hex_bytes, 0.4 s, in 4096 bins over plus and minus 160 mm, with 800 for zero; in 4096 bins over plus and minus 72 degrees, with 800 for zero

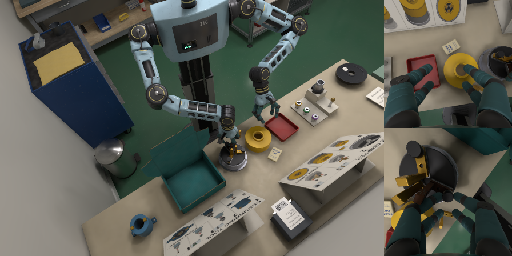R 34 1036 576, 1 100 0, -86 1 51, 18, tips 18 -17 132, 19 17 131, -19 16 131, -19 -16 131. L 229 967 651, 19 87 -46, -92 -1 -39, 56, tips 19 36 131, 19 -36 131, -19 -36 131, -19 36 131. Base. Camera 1138, -12 84 54, 99 15 0

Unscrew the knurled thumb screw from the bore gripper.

8568AF80380380927BFFF80093276180065170180065F70980099870D8008008008008008007FF800800800800800800800800800800800800800800800
